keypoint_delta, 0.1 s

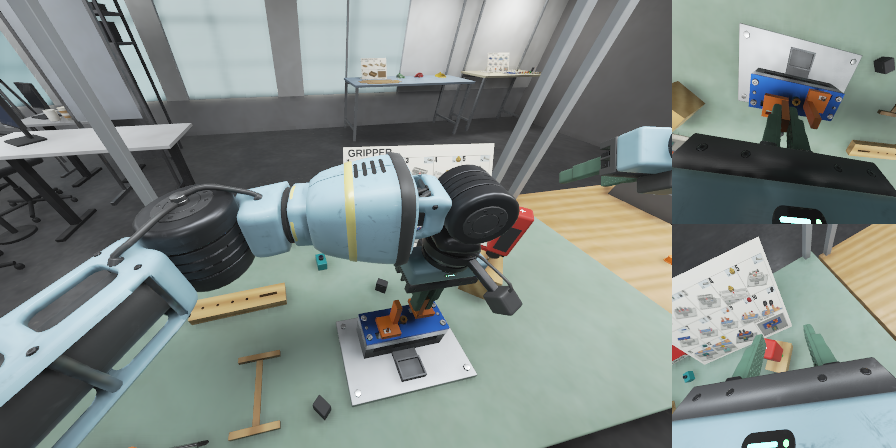R 422 181 334, 10 70 71, 99 0 -15, 54. L 150 357 212, -2 100 0, -98 -2 -17, 9. Base. Head 0 40. Camera 494, 0 64 76, 100 0 0

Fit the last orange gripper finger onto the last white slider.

R500500500 L499505501509501501491501497 B500500500 E501500
